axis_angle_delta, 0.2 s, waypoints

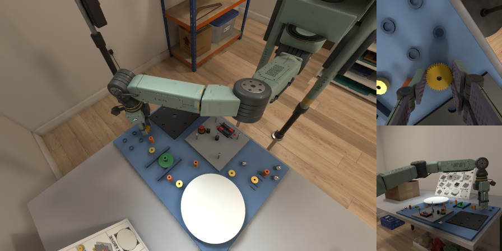R 780 -274 54, 0 0 -100, -64 -77 0, 33. Base. Camera 894 138 666, -34 -40 -85, -71 70 -4

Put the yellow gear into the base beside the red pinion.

position: -1.5 1.8 4.4; rotation: -0.03 0.00 -1.00 1.3; gripper: 2.6
